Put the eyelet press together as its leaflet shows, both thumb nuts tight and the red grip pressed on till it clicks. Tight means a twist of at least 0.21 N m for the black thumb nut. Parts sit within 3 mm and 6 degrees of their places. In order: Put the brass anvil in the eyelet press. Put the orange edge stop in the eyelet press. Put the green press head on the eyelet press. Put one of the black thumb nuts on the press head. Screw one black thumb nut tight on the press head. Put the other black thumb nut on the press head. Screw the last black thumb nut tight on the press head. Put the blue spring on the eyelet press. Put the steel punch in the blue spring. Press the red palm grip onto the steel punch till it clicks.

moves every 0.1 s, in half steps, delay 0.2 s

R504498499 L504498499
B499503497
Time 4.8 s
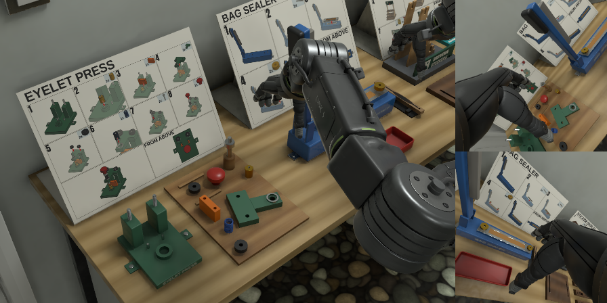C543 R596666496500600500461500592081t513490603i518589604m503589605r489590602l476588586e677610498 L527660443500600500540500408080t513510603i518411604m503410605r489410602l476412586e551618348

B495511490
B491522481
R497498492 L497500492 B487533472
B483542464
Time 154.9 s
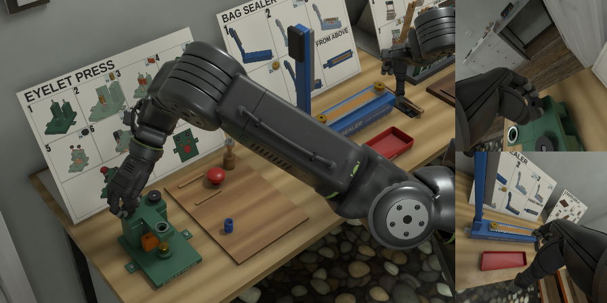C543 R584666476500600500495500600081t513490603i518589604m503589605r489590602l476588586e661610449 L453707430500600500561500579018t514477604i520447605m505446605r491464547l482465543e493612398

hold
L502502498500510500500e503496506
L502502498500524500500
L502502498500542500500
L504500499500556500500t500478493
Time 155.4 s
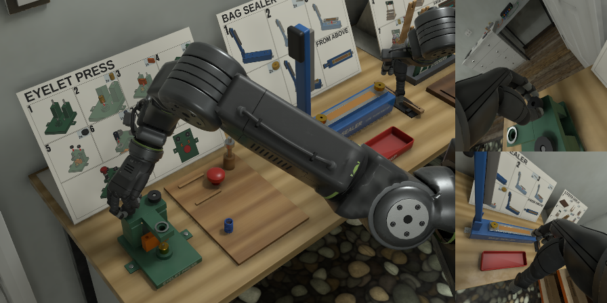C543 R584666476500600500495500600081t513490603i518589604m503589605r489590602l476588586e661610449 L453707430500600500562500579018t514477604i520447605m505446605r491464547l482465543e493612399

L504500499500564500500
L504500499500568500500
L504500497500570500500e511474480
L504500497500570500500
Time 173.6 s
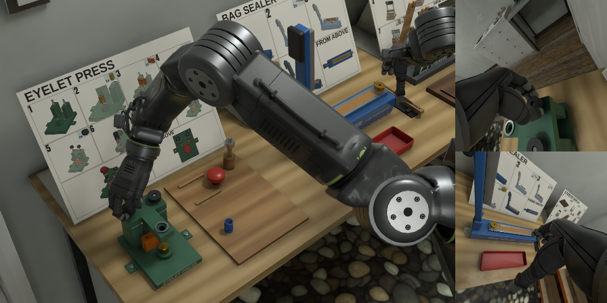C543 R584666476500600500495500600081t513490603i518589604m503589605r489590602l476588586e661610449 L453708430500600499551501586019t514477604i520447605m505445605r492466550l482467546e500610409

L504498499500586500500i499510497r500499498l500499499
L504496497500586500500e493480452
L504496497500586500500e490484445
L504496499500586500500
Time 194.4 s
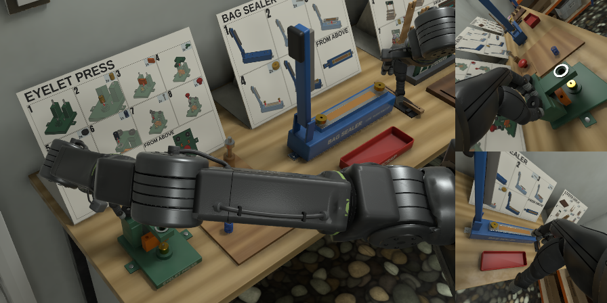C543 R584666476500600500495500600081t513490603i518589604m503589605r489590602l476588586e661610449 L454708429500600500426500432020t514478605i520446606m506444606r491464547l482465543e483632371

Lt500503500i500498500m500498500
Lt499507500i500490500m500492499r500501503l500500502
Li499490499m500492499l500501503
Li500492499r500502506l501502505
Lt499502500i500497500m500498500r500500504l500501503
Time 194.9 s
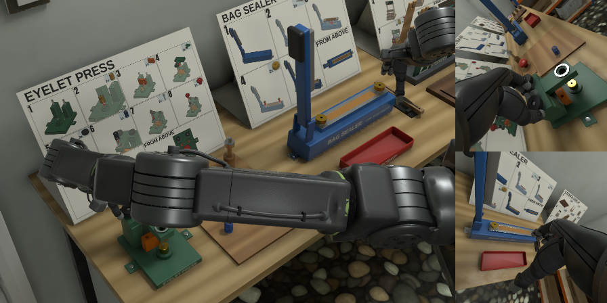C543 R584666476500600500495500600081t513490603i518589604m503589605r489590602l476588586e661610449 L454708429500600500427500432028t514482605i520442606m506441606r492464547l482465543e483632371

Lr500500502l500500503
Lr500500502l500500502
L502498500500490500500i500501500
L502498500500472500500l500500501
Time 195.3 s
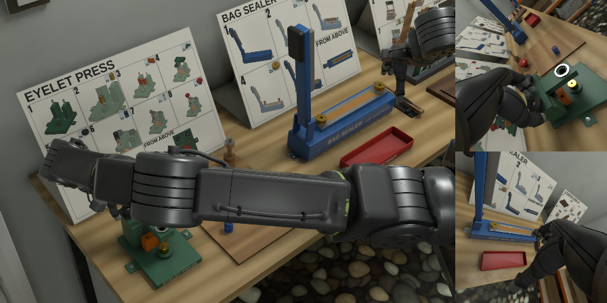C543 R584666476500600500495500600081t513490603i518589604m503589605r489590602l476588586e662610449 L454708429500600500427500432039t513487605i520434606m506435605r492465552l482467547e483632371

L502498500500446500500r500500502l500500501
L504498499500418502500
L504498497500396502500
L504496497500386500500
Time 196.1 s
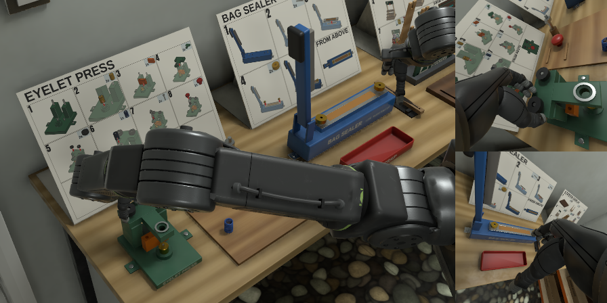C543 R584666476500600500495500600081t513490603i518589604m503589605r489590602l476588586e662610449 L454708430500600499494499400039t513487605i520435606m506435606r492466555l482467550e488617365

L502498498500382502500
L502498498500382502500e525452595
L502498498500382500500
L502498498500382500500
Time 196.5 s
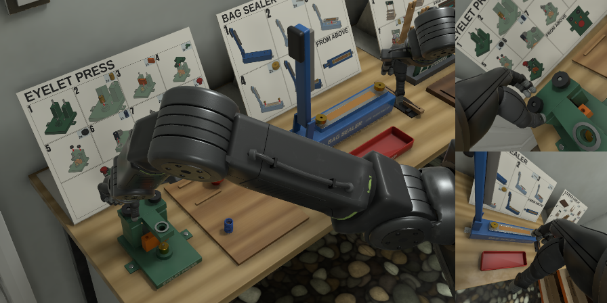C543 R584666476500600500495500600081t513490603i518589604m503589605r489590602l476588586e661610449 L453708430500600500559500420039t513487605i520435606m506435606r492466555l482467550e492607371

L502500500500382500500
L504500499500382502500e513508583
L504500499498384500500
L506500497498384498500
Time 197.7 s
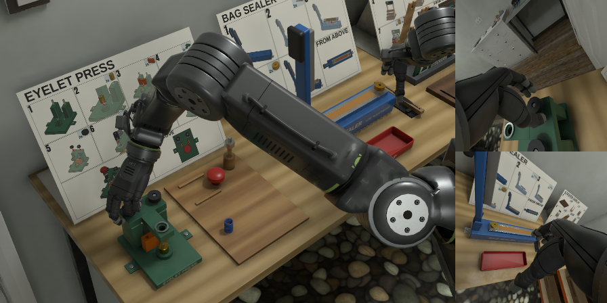C543 R584666476500600500495500600081t513490603i518589604m503589605r489590602l476588586e661610449 L453708429499600499542501591039t513487605i520435606m506435606r492466555l482467550e496613406

hold
hold
L502496500500500500500t500494500i500506500m500506500
hold
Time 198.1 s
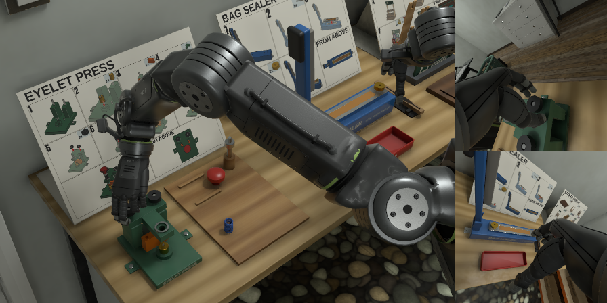C543 R584666476500600500495500600081t513490603i518589604m503589605r489590602l476588586e661610449 L453709429500600500516500599039t513487605i520435606m506435606r492466555l482467550e497616410

Li500506500m500506500
Lt500495500i500506500m500506500
Lt500495500i500506500m500506500
L504498497t500495500i500506500m500506500
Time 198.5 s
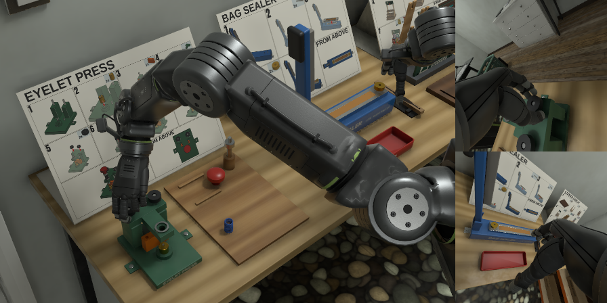C543 R584666476500600500495500600081t513490603i518589604m503589605r489590602l476588586e661610449 L453708430500600500516500599028t513482605i520441606m506440606r492466555l482467550e497616411

Lt500500499i500506500m500501500
Lt500491498i499504499m499505498r500500499
Lt501482495i498508497m499508496r500500497l500500498
Lt502475492i498511496m499512495l501500498
L502498498500508500500t501483495i499508497m500508497
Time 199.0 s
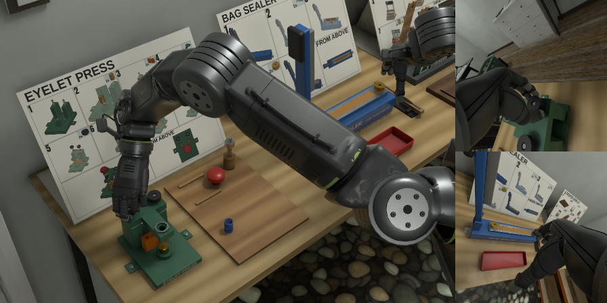C543 R584666476500600500495500600081t513490603i518589604m503589605r489590602l476588586e661610449 L453708429500600500516500599022t513480605i520446606m506444606r492466555l482467550e497616411

L502496498500522500500t500484495r500500498l501499498
L502496498500542500500r500500498l500500498
L502496498500562500500r500500498
L502498498500576500500r500500498l500500498
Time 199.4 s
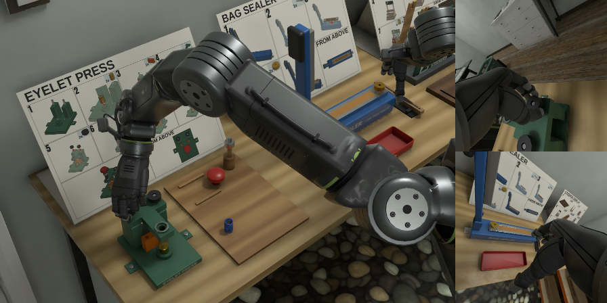C543 R584666476500600500495500600081t513490603i518589604m503589605r489590602l476588586e661610449 L453708429500600500520500598019t514478604i520446605m505445605r492466552l483467547e497615410

L504498497500582500500t500482494m500509496r500500498
L504498497500584500500t501479493i498509497m500510496r500500498l500499498e505466473
L504498499500586500500t501477493i498510497r500499498
L502498500500586500500m499510496e491476451
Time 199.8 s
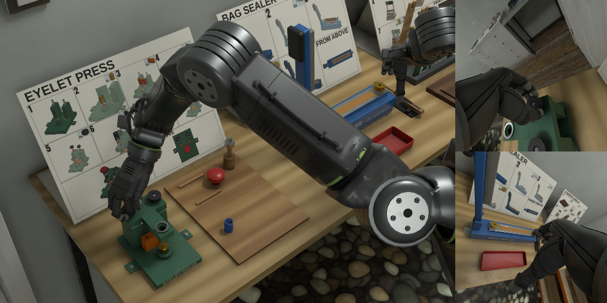C543 R584666476500600500495500600081t513490603i518589604m503589605r489590602l476588586e661610449 L453709430500600500557500582019t513478604i520447605m505445605r492466550l482466545e499609408

L504498499500586500500l500499499
L504498497500586500500t501477492r500499499
L504496497500586500500
L504496497500586500500
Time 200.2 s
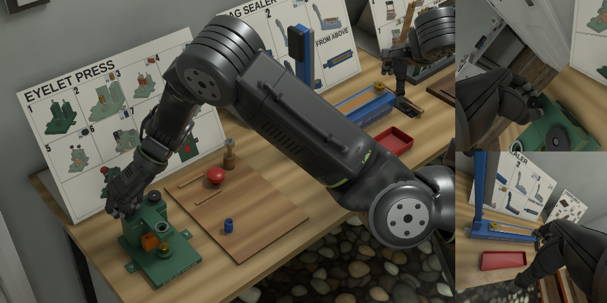C543 R584666476500600500495500600081t513490603i518589604m503589605r489590602l476588586e661610449 L453709430500600500590500544019t513478605i520447605m505445605r492465548l482465544e499604402

L504496497500586500500
L502496498500586500500
L502496498500586500500
L502496498502586500500
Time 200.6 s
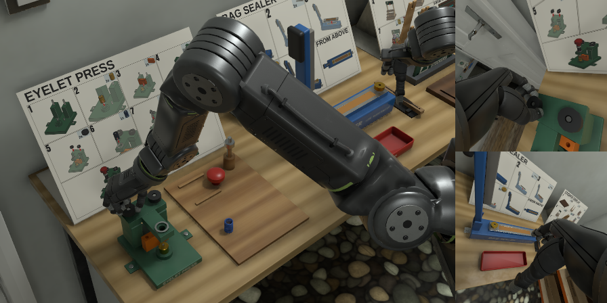C543 R584666476500600500495500600081t513490603i518589604m503589605r489590602l476588586e661610449 L453708430500600500600500495019t513478605i519447605m505445605r492464547l482465543e498601394

L502498498502586500500
L502498498502586502500t500478492
L500498498500586502500
L500496498500586502500
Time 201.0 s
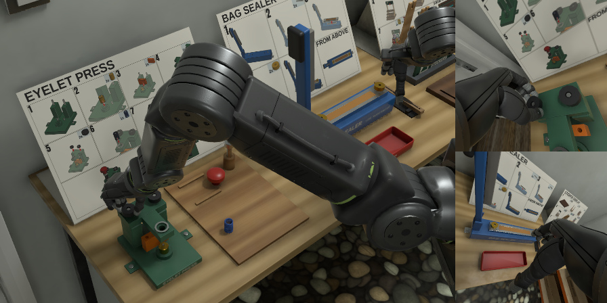C543 R584666476500600500495500600081t513490603i518589604m503589605r489590602l476588586e661610449 L454709430501600500585499447018t513478604i519447605m505445605r492464547l482465543e495603380

L499498496500586500500
L499498496500586500500
L499496496500586500500
L500496498500586500500e479554473
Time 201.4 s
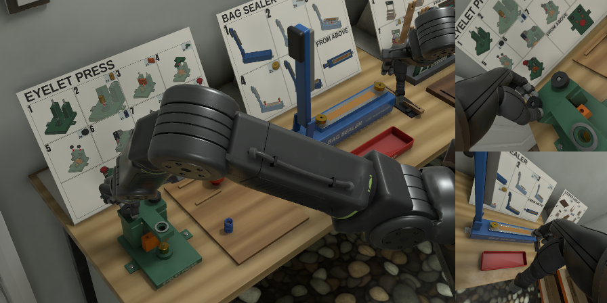C543 R584666476500600500495500600081t513490603i518589604m503589605r489590602l476588586e661610449 L454709430500600500549500413018t513478604i519447605m504445605r492464547l482465543e491608369

L500496498502586500500
L500496498502586500500t499478493
L500496498500584500500
L500496498500584502500
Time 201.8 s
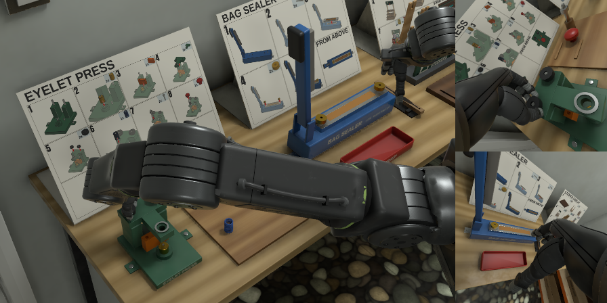C543 R584666476500600500495500600081t513490603i518589604m503589605r489590602l476588586e661610449 L454709430500600500500500400018t513478604i519447605m504445605r492464547l482465543e488617363

L498496498500586502500
L498496498502578500500
L498498500500564500500
L498498500500544500500
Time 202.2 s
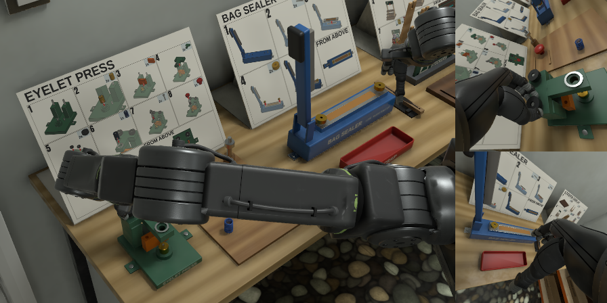C543 R584666476500600500495500600081t513490603i518589604m503589605r489590602l476588586e661610449 L454709429500600499451499413018t513478605i519447605m505445605r492464547l482465543e485625366

L500496500500524500500
hold
hold
hold
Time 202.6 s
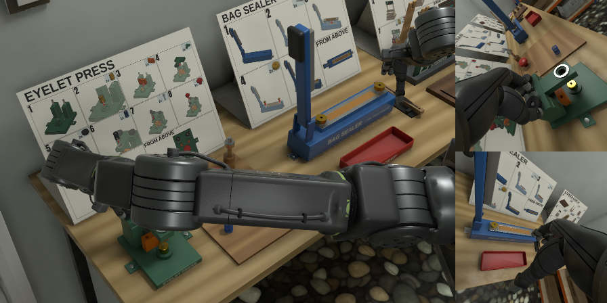C543 R584666476500600500495500600081t513490603i518589604m503589605r489590602l476588586e661610449 L454709429500600499427499431018t513477605i520447605m505445605r492464547l482465543e483632370

hold
Lt499489497i499505498m500506498
Lt500499500i500500501m500501500
Lt500501500i500499500m500499500
Lt500501500i500498500m500498500
L500498500t500502499i500498499m500498499
Lt499502500i500497500m500497500
Lt499508500i500491500m500492500r500500501l500501502
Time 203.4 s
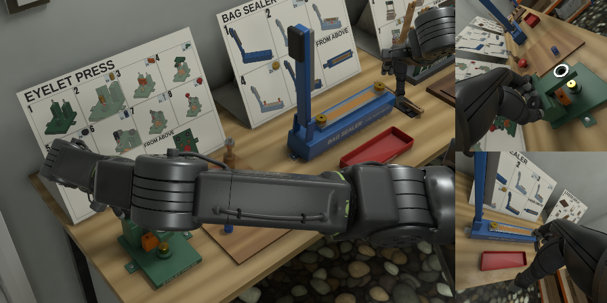C543 R584666476500600500495500600081t513490603i518589604m503589605r489590602l476588586e661610449 L454708429500600499427500432022t513480605i520445606m505443606r492464547l482465543e483632370

Li500491500r500502505
Lt500505500l500502505
Lt500501500m501498500r500501503l500501503
Lr500500502l500500503
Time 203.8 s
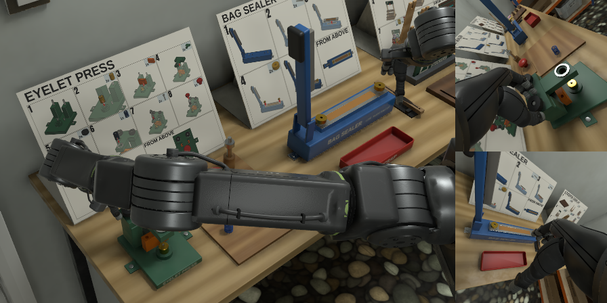C543 R584666476500600500495500600081t513490603i518589604m503589605r489590602l476588586e661610449 L454708429500600499427500432035t512486605i520438605m505437606r492465549l482466544e483632370

Lr500500502l500500501
L502498498500490500500l500500501
L502498500500472500500r500500503l501501502
L504498499500444500500
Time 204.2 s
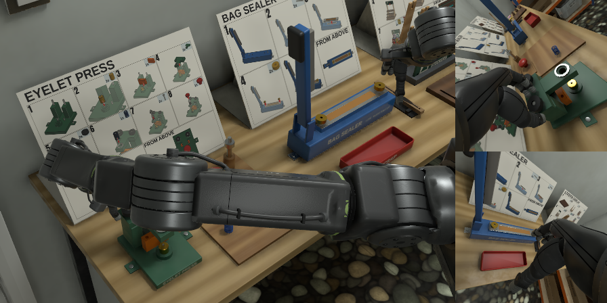C543 R584666476500600500495500600081t513490603i518589604m503589605r489590602l476588586e661610449 L454708429500600500427500432039t512487605i520435605m506435605r492466553l482467548e483632370

L504498499502418500500
L502498498502396502500
L502498498500386502500
L501498496500382500500
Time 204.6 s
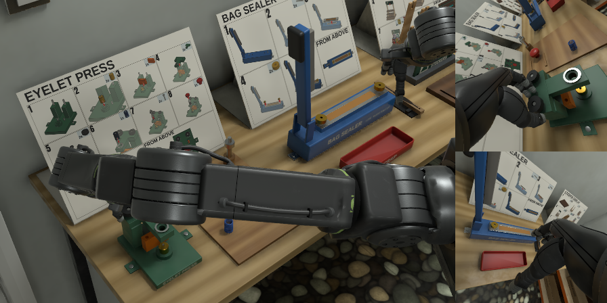C543 R584666476500600500495500600081t513490603i518589604m503589605r489590602l476588586e661610449 L454709430500600500454500411039t512487605i520435605m506435605r492466556l482467550e484627367

L501496496500382500500
L502496498502382500500
L502496498500382502500
L502498500500382502500
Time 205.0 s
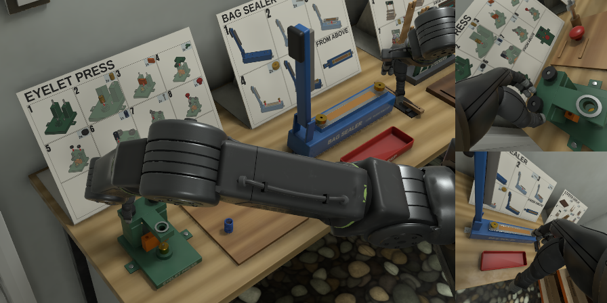C543 R584666476500600500495500600081t513490603i518589604m503589605r489590602l476588586e661610449 L454709430500600499520499402039t512487605i520435605m506435605r492466556l482467550e489615364

L504498497500382502500
L504500497500382502500e531462616
L504500497500382500500
L502500500500384502500e531488614
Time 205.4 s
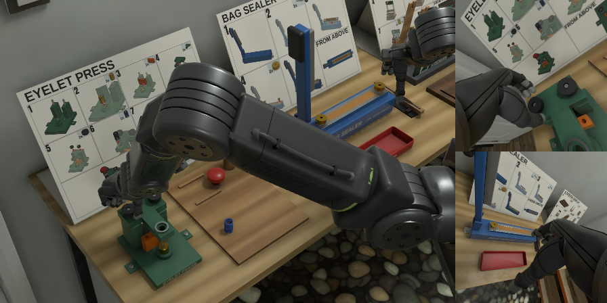C543 R584666476500600500495500600081t513490603i518589604m503589605r489590602l476588586e661610449 L453708430500600500578500438039t512487605i520435605m506435605r492466556l482467550e493604375

L502500500500384500500e518506590
L504500497498382500500
L504500497500382498500
L506500499500382498500
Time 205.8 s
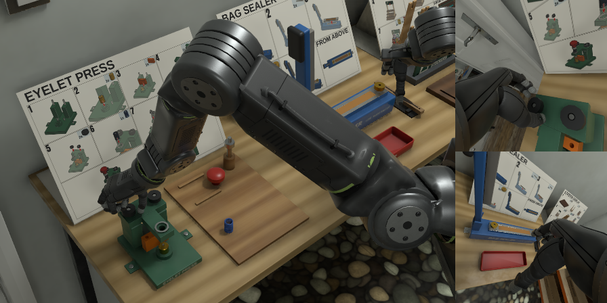C543 R584666476500600500495500600081t513490603i518589604m503589605r489590602l476588586e661610449 L453708430499600501600501502039t512487605i520435605m506435605r492466556l482467550e498601393

L508500499500384498500
L506498499500382498500e487552541
L506498499500382498500e492554546
L504500499502392500500e496550547
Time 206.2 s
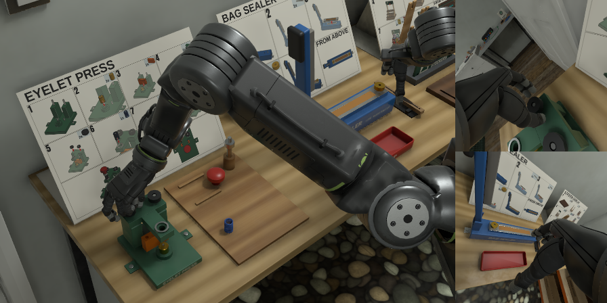C543 R584666476500600500495500600081t513490603i518589604m503589605r489590602l476588586e661610449 L453709429499600500576501565039t512487605i520435605m506435605r492466556l482467550e497607401

L504500501502412500500e502542544
L502498502502440500500e504528536
L502496500500468500500
hold
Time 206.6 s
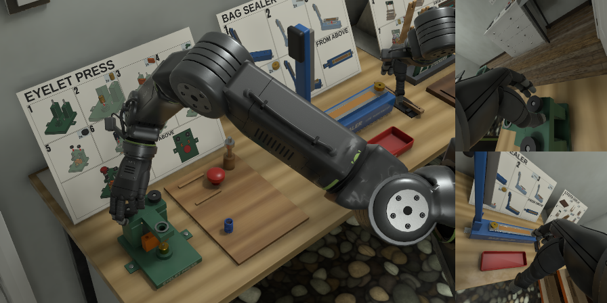C543 R584666476500600500495500600081t513490603i518589604m503589605r489590602l476588586e661610449 L453709429500600499525501597039t512487605i520435605m506435605r492466556l482467550e496614408

L502498498
Lt500494500i500505500m500506500
hold
Li500505500m500506500
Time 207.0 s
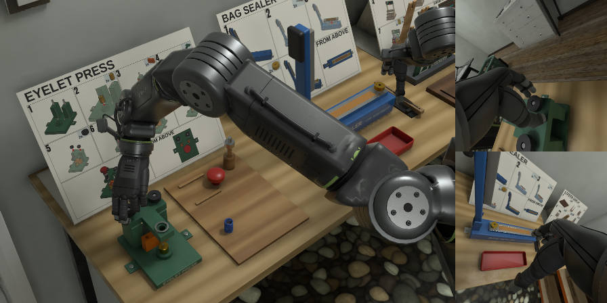C543 R584666476500600500495500600081t513490603i518589604m503589605r489590602l476588586e661609449 L453709430500600499516501599038t512487605i520435605m506435606r492466556l482467550e497616411

Lt500495500i500505500m500506500
Lt500495500i500505500m500506500
Lt500495500i500505500m500506500
Lt500500499i500505500m500501499
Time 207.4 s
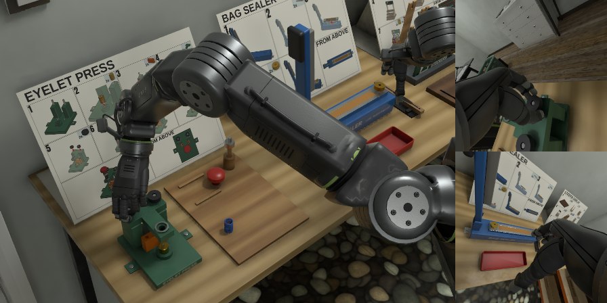C543 R584666476500600500495500600081t513490603i518589604m503589605r489590602l476588586e661610449 L453709430500600499516501599025t512480605i520442605m506443606r492466556l482467550e497616411

Li500505500
Lt501490498i500503499m499506498r500500499
Lt502476493i499508497m499512496r500500498l500500498
Lt503472491i498511496m499514495r500500497
hold
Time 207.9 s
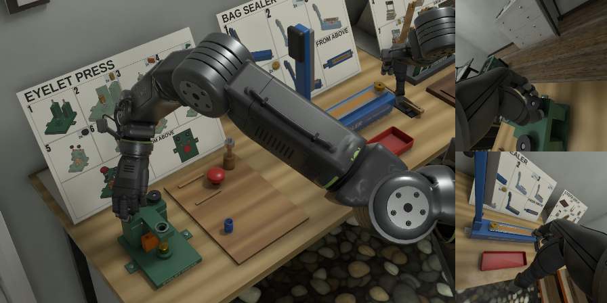C543 R584666476500600500495500600081t513490603i518589604m503589605r489590602l476588586e661610449 L453709429500600499516501599021t513479605i520445606m505444605r492466555l482467550e497616411

Lt502475491r500500498l501500498
Lr500500498
Lr500500498l501500498
hold
Lt500476491r500500498l500500498
L504496497
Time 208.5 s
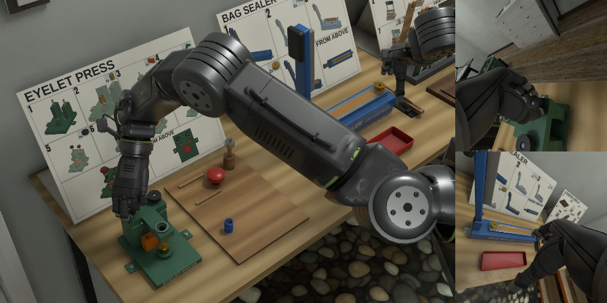C543 R584666476500600500495500600081t513490603i518589604m503589605r489590602l476588586e661610449 L453709430500600499516501599019t514477605i520446605m505445606r492466551l483467546e497616411

hold
Lr499499498l500499499
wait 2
L506496497502512500500t500474490i498512496m500514494r500499499l500499499
L506496497502526500500t500471488i498514495m500516493
L504496497500544500500t501468486i498516494m500517492r500499499
L504496497500558500500t501467485m500518492r500499499l500499499
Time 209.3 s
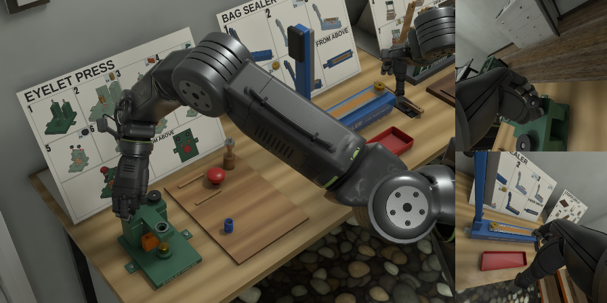C543 R584666476500600500495500600081t513490603i518589604m503589605r489590602l476588586e661609449 L453709430500600499518501598019t514477605i520446605m505445606r491466548l482466544e497615411

L504496497500568500500e518468497
L504496497500572500500r500499499
L504496497500574500500e506472477
L504496497500574500500e496476466
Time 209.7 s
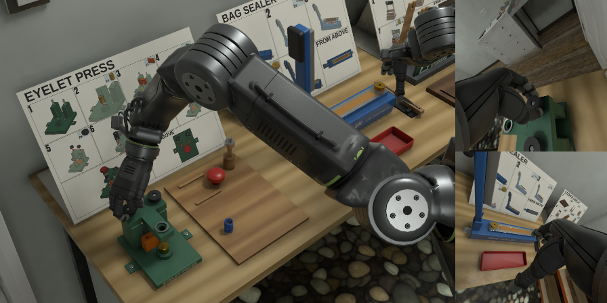C543 R584666476500600500495500600081t513490603i518589604m503589605r489590602l476588586e662610449 L453709430500600500546500589018t512477605i520447605m508445606r492464547l482465543e499611409

L504498497500574500500e487480452
L504498499500574500500
L504498499500574500500t506466485i497513495
L504496499500576500500
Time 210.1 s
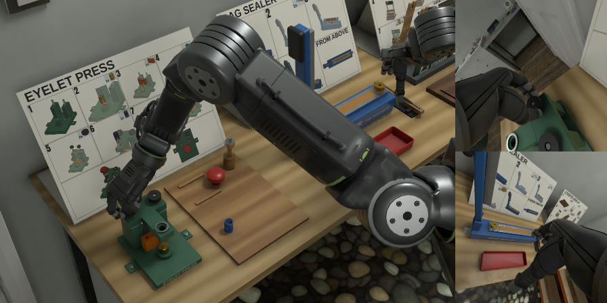C543 R584666476500600500495500600081t513490603i518589604m503589605r489590602l476588586e661610449 L453709430500600500579500562018t510477605i521448605m508445606r492464547l482465543e499606405

L504496497500576500500
L504498497500574500500
L504496497500574500500t507466484m496519491
L503496495500574500500
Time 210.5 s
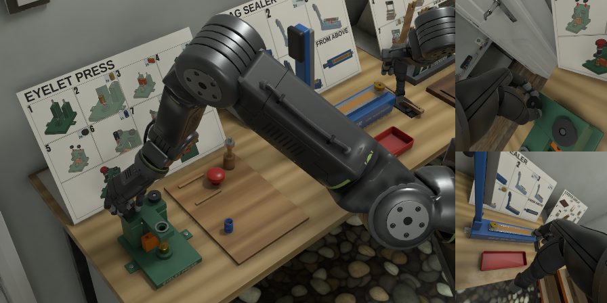C543 R584666476500600500495500600081t513490603i518589604m503589605r489590602l476588586e661610449 L453709430500600500597500523018t510477605i520448605m508445606r492464547l482465543e499602399

L503496495502574500500
L503496495502572500500
L504496497500572500500
L504496497500574500500
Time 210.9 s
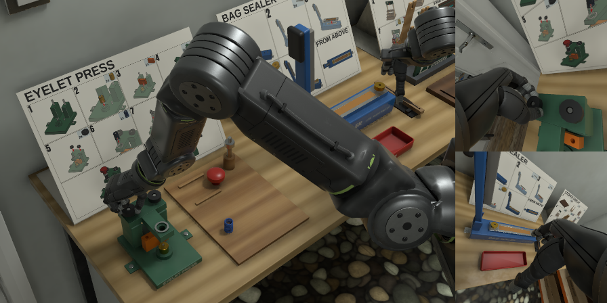C543 R584666476500600500495500600081t513490603i518589604m503589605r489590602l476588586e661610449 L454709430500600500598500480018t514477605i520447605m505446606r492464547l482465543e497601390

L504496497500574500500
L504496497500574500500
L504496497500574500500
L504498497500572500500t501467485i498515494m499517492
